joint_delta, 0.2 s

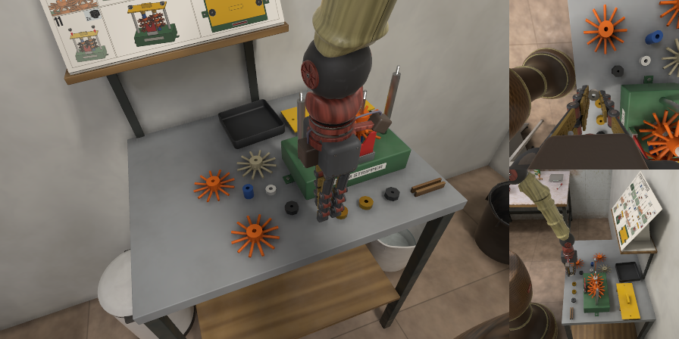R joints -13 18 31 113 0 18 -81, 459 99 77, 0 0 -100, 100 7 0, 21. Torso joints 255. Base. Camera 125 263 545, 70 -9 -71, -24 -97 -11

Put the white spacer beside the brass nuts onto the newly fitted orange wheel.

R531474471496501563468492 B500500500
